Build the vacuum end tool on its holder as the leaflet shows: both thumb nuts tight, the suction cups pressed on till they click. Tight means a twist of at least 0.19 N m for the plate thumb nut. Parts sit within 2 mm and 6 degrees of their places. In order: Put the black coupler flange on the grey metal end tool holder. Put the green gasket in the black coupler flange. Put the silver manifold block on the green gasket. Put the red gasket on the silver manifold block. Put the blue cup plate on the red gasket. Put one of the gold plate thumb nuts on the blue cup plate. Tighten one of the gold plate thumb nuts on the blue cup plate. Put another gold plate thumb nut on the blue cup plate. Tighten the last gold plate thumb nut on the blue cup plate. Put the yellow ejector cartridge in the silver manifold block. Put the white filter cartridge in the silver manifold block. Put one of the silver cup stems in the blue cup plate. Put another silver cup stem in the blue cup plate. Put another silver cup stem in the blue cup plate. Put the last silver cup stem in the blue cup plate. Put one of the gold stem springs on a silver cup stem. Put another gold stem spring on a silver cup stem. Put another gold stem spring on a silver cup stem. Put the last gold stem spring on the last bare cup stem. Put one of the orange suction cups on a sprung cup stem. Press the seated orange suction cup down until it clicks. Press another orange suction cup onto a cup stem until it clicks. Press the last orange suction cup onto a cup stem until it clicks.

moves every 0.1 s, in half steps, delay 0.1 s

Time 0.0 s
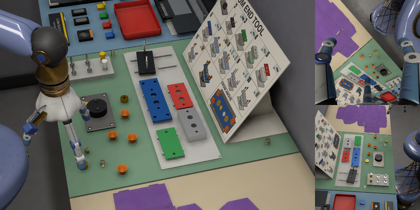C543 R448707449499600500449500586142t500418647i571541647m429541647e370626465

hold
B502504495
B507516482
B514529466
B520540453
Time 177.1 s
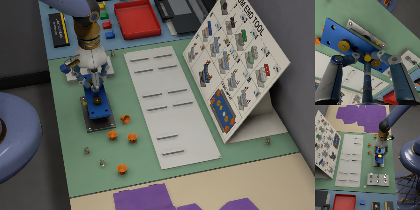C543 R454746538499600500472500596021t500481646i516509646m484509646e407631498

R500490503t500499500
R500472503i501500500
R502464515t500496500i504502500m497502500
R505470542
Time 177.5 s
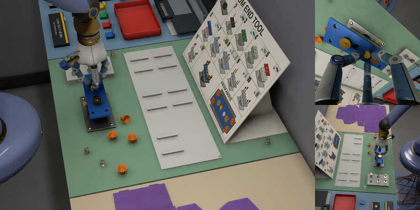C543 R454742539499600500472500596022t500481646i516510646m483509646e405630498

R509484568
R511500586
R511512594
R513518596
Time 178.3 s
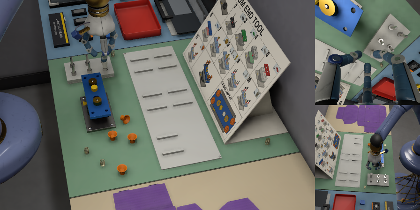C543 R458746575499600499472500596030t500477646i520511646m480511646e423641513

R502534521
R500516506
hold
hold
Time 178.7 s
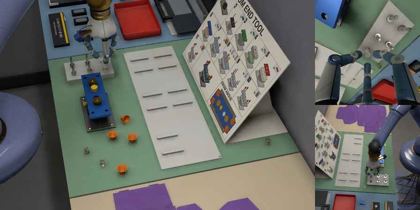C543 R459752580499600500472500596030t500477646i520511646m480511646e428645518

R501516499
R501530499501500499500
R500522500
hold
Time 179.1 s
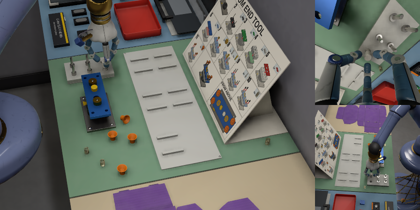C543 R459756579500600501472499596030t500477646i520511646m480511646e429647519

R500500500
Rt500502500i498499500m502499500
Rt500504500i496498500m504498500
Rt500504500
Rt500504500i496498500m504498500
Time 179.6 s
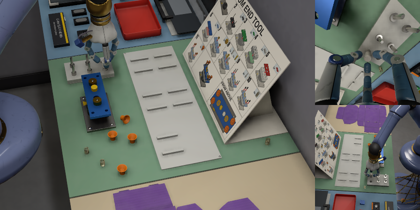C543 R459756579500600501472499596025t500480646i518510646m483510646e429647519

Rt500504500i496498500m504498500
Rt500504500i496498500m504498500
Rt500504500i496498500m504498500
Rt500501500i499499500m501499500
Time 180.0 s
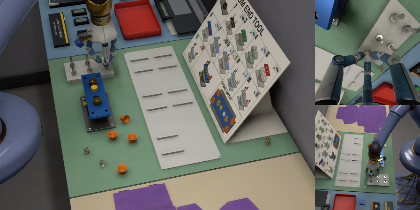C543 R459756579500600501472499596017t500484647i514509647m486508647e429647519

Rt500503498i495497497m505497497
Rt500506497i492495495m508495495
hold
hold
R500484500e500496492
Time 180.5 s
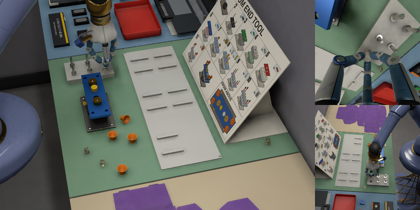C543 R459756579500600501472499596014t500485646i513508646m487507646e429647519

R500466500500498500500
R500454494500490500500
R498444490500482500500
R498436476500474500500
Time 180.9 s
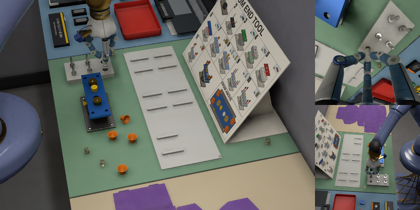C543 R459749579500600501469499595014t500485646i513508646m487507646e427644516

R497434459500468500500
R496444442500466500500
R496456431499466501500
R495468422499466501500
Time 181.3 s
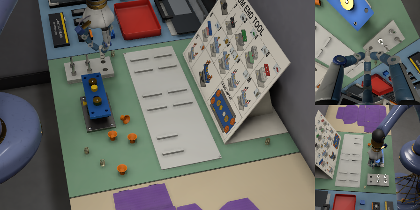C543 R458735569501600501445499584014t500485646i513508646m487507646e417635504

R495480417500464500500
R495486414500464500500
R495490411497466500500
R495492414497466500500
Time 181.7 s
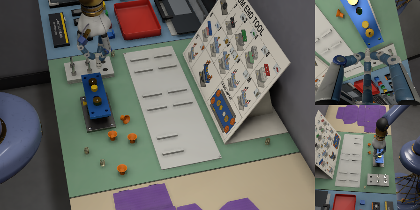C543 R457731552501600502427499568014t500485646i513508646m487507646e407631498

R496494418499466501500
R497506427499468501500
R496518439499474499500
R497528465499484499500
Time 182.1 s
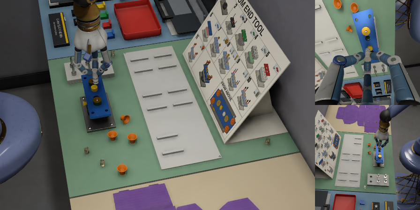C543 R456730534500600502412499547014t500485646i513508646m487507646e396627495

R498532485
R501520496
hold
hold
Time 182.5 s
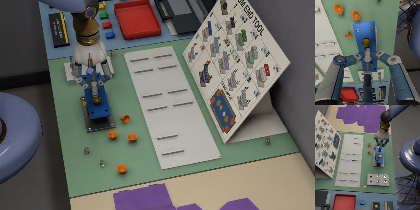C543 R456736529501600501409500541014t500485646i513508646m487507646e397628494

R500500500
hold
R501504501499500499500
R503508503494500497500
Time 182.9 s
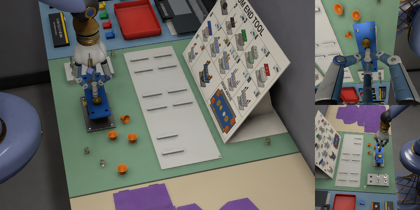C543 R456736529501600501409500541014t500485646i513508646m487507646e397628494

R503512500
R501514499
hold
hold
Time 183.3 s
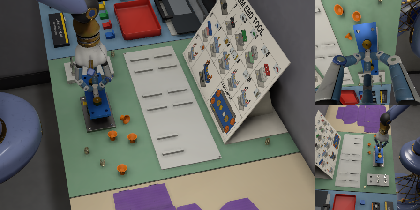C543 R456739529502600498409502541014t500485646i513508646m487507646e400629493

hold
R500510503
R499522504
R500526503
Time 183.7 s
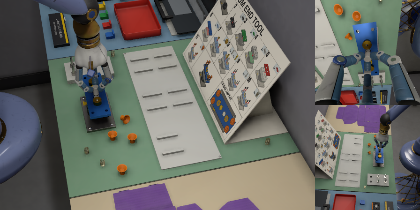C543 R456740529502600498409502541014t500485646i513508646m487507646e401629493

R500524500t500505498i495497498m505498498
R500516500t500501500i499500500m501500500
Rt500498500i501501500m499501500
Rt500497500i502501500m498501500
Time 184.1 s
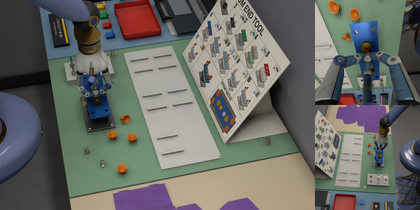C543 R456745530502600498409502541012t500486646i513507646m488507646e405630492

Rt500496500i503502500m497501500
hold
Rm498501500
hold
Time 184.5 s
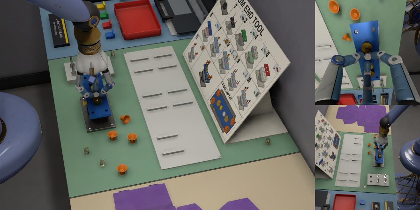C543 R456745530502600498409502541019t500482646i515509646m485508646e405630492

Rm498501501
Rt500499501i501500501
hold
Rm499501500
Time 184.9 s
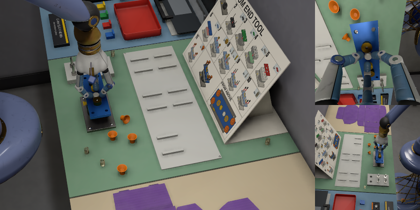C543 R456745530502600498409502541021t500481646i516509646m484509646e405630492

R499496501t500501500m500501500
R497474503i499500500m501500500
R495452512
R482450535500502500500
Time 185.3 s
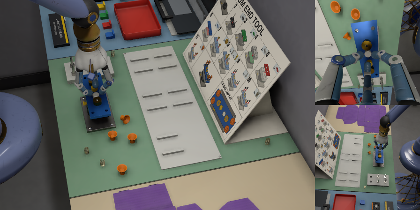C543 R456741530502600498409502541021t500481647i517509647m484509646e403629493

R471462561
R464486581500502503500
R462506592e540512507
R459518595503502503500
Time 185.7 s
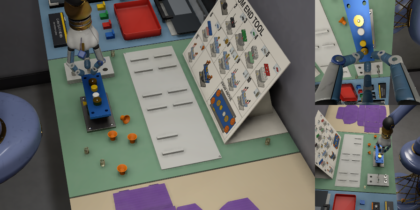C543 R449735545502600498410502543020t500482647i516509647m485509646e398628497

R457520594
R455522597
R456524598501502501500
R457530594503502503500
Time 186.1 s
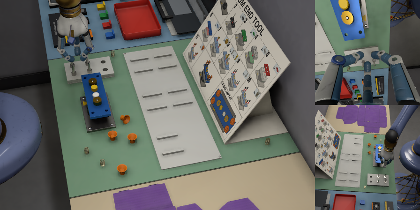C543 R439740567501600499410501543020t500482647i516509647m485509646e410632503

R461536587503502503500
R473544562
R486546533
R495528512
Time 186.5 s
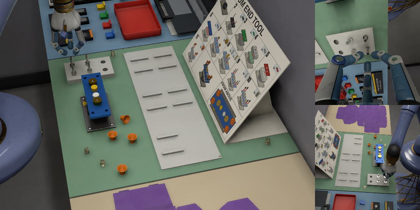C543 R432748583499600499411500545020t500482647i516509647m485509646e420640516

hold
R501500499
hold
hold
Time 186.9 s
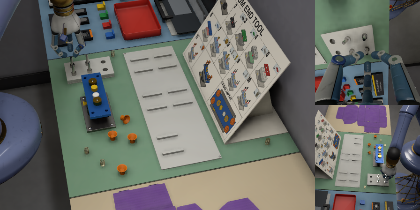C543 R432751584499600500411500545020t500482647i516509647m485509646e422641518

hold
R500516497
R500532497
R501536499
R501532499
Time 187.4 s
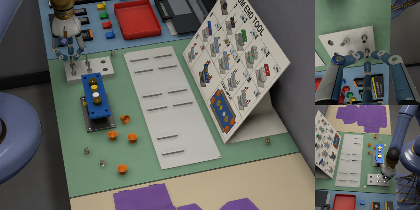C543 R432754584499600500410499545020t500482647i516509647m485509646e423643519

R501518499
hold
hold
Rt500503500i497498500m502499500
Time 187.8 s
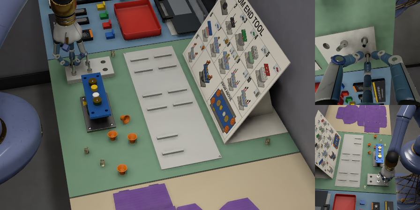C543 R432759583499600500411499545020t500482647i516509647m485509646e425644521

R500500500t500505500i495497500m504498500
Rt500505500
Rt500505500i495497500m504497500
Rt500505500i495497500m504497500
Rt500505500i495497500m504497500
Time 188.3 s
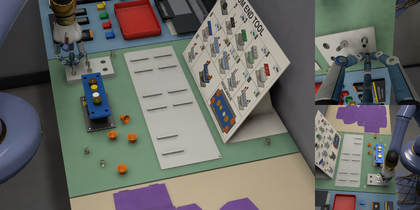C543 R432759584499600500411499545009t500488647i511506647m489507647e425644521

Rt500505500i495497500m504498500
Rt500502499i497498498m502499499
Rt500505497i493496495m506497496
Rt500506496i492495494m508496495
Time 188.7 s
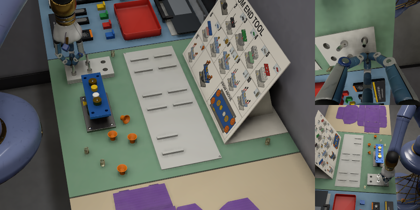C543 R432759583499600500411500545005t500490648i509505648m490505647e425644521

hold
Rm507496496
hold
hold
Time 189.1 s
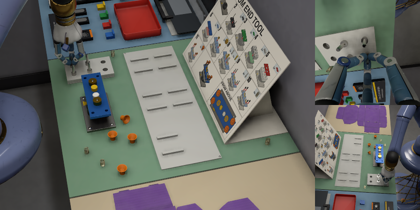C543 R432759584499600500411500545004t500491647i508505647m491505646e425644521

R500484500
R501468499t500504498i494496497m506497497
R507456490500502500500i495497497m505498497
R516450479500504500500
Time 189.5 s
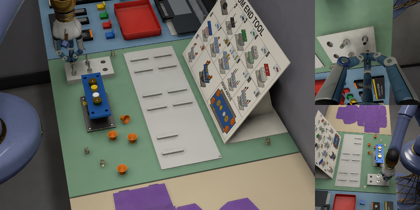C543 R432754583499600500411500545004t500490647i508505647m491505646e423643520

R531448460500506500500i494497497m505497497
R546450444497508500500
R552452434497510500500t500505497i493496496m506496497
R554458433497510500500i492495496m507496497
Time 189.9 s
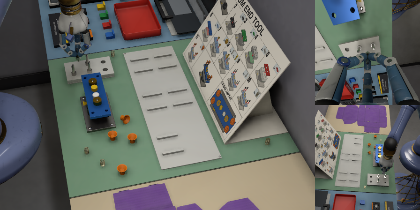C543 R440743573500600499413500550004t500490647i508505647m491505646e418637510

R555462428497508500500
R554468430499508499500
R544484440499508499500i493496496
R533502455497506500500t500505498i494497497m506497497
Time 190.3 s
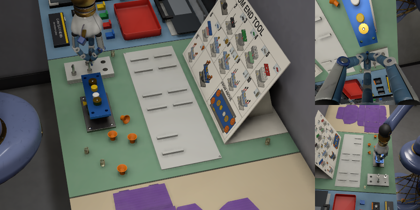C543 R452735558500600499417501556004t500490646i508505647m491505647e411633501

R520520472t500504498i495497497m505498497
R507528490
R500520497
R500506500
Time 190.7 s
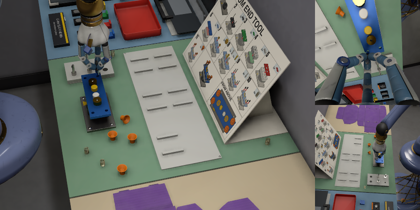C543 R456739553500600498418501557004t500490646i508505647m491505646e413633499

hold
hold
R499500501503500503500
R497504503506500505500
R500508503
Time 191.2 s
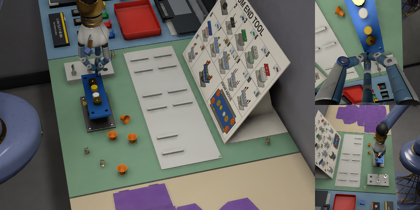C543 R456740553499600499418500557004t500490646i508505647m491505646e414634499

R501510499
R501508499
hold
hold
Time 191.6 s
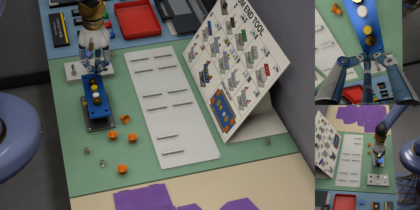C543 R456742553498600500418498557004t500490646i508505647m491505646e416635498

hold
R497506500
R496510502t500503499i496498498m504498498
Rt500501499i499499499m501499499
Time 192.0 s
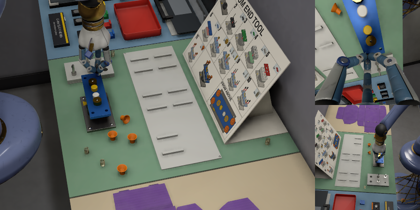C543 R455742553498600500418498557004t500490646i508505647m491505646e416635498

Rt500499500i501500500m499500500
Rt500499500i501501500m499501500
Rt500498500i502501500m498501500
Rt500497500i502501500m498501500
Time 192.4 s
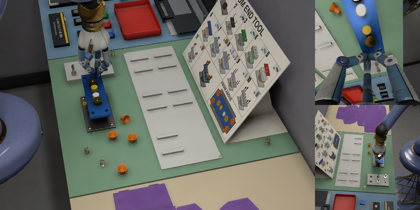C543 R455743553498600500418498557007t500489647i510506647m489506647e416635499

Rt500495500i505503500m496502500
Ri504502500m497502500
hold
R501494499
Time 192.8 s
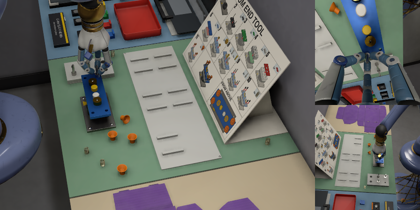C543 R455743553498600500418498557015t500485647i513508647m486507646e416635499

R499474499
R494458503t500498500i501501500m499501500
R484462515500502500500
R470474530500504500500
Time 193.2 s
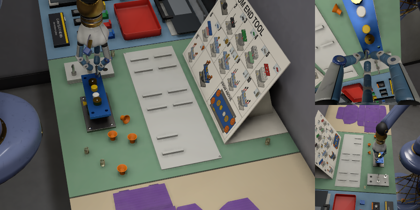C543 R455738553498600500418498557017t500483647i515508647m486508646e413633498

R455490543500506500500e491496513
R450506549
R453514549500504500500
R454522544500504500500
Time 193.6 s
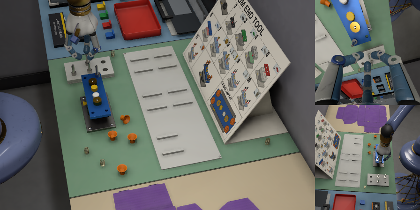C543 R446735562498600500420499560020t500482647i515509647m485509646e410632501

R452542546501504499500
R455558546501506499500
R471560528
R488550510500502500500
